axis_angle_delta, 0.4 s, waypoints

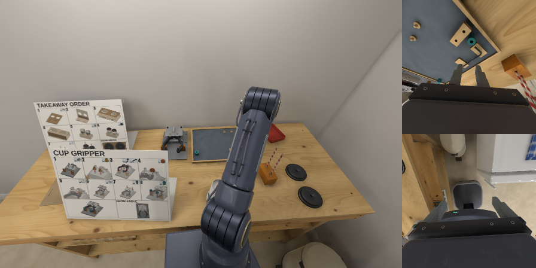R 374 -49 254, 0 0 -100, 0 -100 0, 110. L 279 610 97, -33 -22 -92, 59 -81 -1, 30. Base. Head 84 45. Camera -19 83 685, 7 70 -71, 99 -11 0

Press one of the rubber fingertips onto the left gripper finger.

right position: 0.0 0.0 0.0; rotation: 0.67 -0.72 0.18 0.1
left position: 1.0 1.2 -1.1; rotation: 0.35 -0.24 0.91 27.1
base: 0.0 0.0 0.0
